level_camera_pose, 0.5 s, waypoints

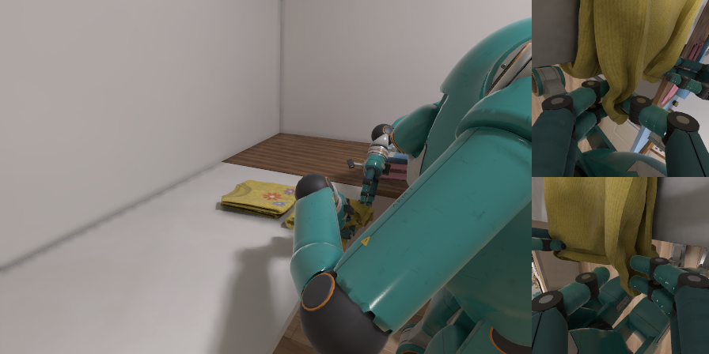R 280 409 831, -37 67 -64, 29 74 61, 20, tips 0 -20 146, 12 18 147, -12 17 147. L 203 404 701, 48 64 60, 17 -74 65, 0, tips 0 4 142, 12 -9 147, -12 -9 146. Base. Camera 1229, 0 37 93, 100 1 0
R570602458463567436529574561020t500500500i500500500m500500500 L551601425548564560517426565000t500500500i500500500m500500500 B500500500

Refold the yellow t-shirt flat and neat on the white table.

R573602461457568441523572566041t500486500i500514500m500515500 Lt500485492i500516492m500515492
